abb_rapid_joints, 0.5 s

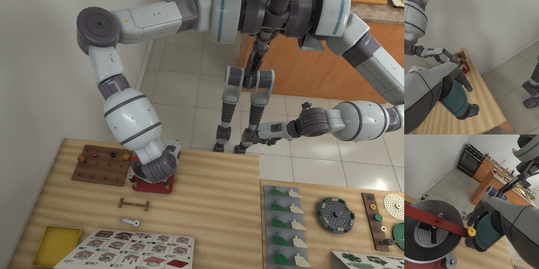R joints -58 129 44 99 128 -85 -140, 525 -346 189, 0 3 -100, -99 16 1, 28, tips 21 34 153, 34 83 155, 9 82 155. L joints 76 52 -76 132 85 -59 -15, 414 24 225, -3 -2 -100, 2 100 -2, 23, tips 21 -28 153, 22 -88 154, 9 -54 93. Torso joints 549. Base. Camera 916 -216 1113, -50 -2 -87, -9 100 3
T_ROB_R: MoveAbsJ [-57.7,128.8,43.6,99.2,128.3,-85.3,-140.4], vmax, fine, tool0;
T_ROB_R: g_MoveTo 28.4;
T_ROB_R: Set_thumb [21.0,33.7,153.4];
T_ROB_R: Set_index [33.8,82.5,154.5];
T_ROB_R: Set_middle [9.3,82.4,154.8];
T_ROB_L: MoveAbsJ [75.6,51.7,-75.7,132.3,85.0,-59.3,-15.4], vmax, fine, tool0;
T_ROB_L: g_MoveTo 23.1;
T_ROB_L: Set_thumb [21.5,-27.9,153.0];
T_ROB_L: Set_index [22.1,-88.5,154.2];
T_ROB_L: Set_middle [8.6,-54.3,92.9];
Set_torso [549.1];
Set_base [0.0,0.0,0.0];

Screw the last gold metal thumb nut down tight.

T_ROB_R: MoveAbsJ [-56.9,133.6,42.8,103.6,115.2,-91.0,-158.2], vmax, fine, tool0;
T_ROB_R: g_MoveTo 17.5;
T_ROB_R: Set_thumb [21.1,38.4,153.4];
T_ROB_R: Set_index [33.8,77.5,154.5];
T_ROB_R: Set_middle [9.3,77.5,154.8];
T_ROB_L: MoveAbsJ [75.7,51.6,-75.7,132.2,84.9,-59.3,-15.3], vmax, fine, tool0;
T_ROB_L: g_MoveTo 23.3;
T_ROB_L: Set_thumb [21.3,-27.6,153.1];
T_ROB_L: Set_index [21.8,-88.5,154.2];
T_ROB_L: Set_middle [8.5,-54.2,92.6];
Set_base [0.0,0.1,0.0];
